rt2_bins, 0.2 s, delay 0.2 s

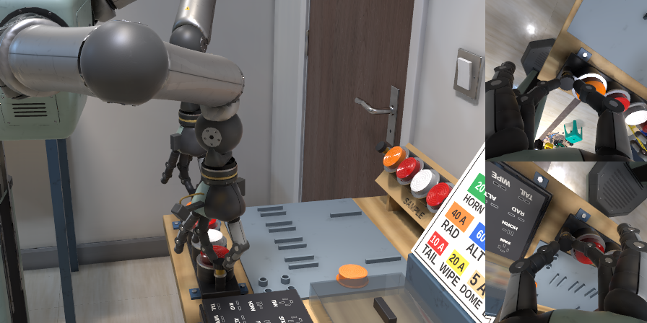R 374 -294 75, 0 0 -100, -67 74 0, 18, tips 0 -19 145, 23 80 144, 0 16 146, -23 84 143. L 341 8 75, 0 1 -100, 55 -84 -1, 18, tips 0 20 144, 23 -80 144, 0 -16 146, -23 -83 144. Base. Camera 305 -1281 646, 10 92 -37, 99 -11 1

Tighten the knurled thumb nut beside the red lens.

0 128 128 128 128 130 96 249 128 128 128 128 128 128 128 128 128 128 128 128 127 128 127 129 129 95 249 128 128 128 128 128 128 128 128 128 128 128 128 128 128 128
